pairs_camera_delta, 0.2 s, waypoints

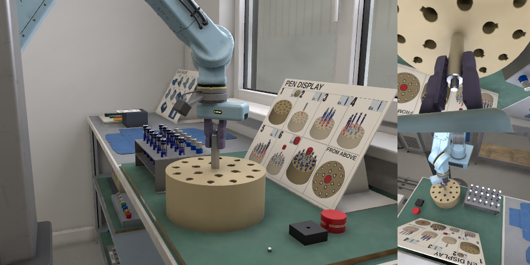R 28 20 812, 0 98 20, -88 -9 47, 18. Camera 350, 0 -98 -20

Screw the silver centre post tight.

position x=+1 y=+0 z=+1 rotation rx=+0.0 ry=+9.3 rz=+1.9 grip=-2
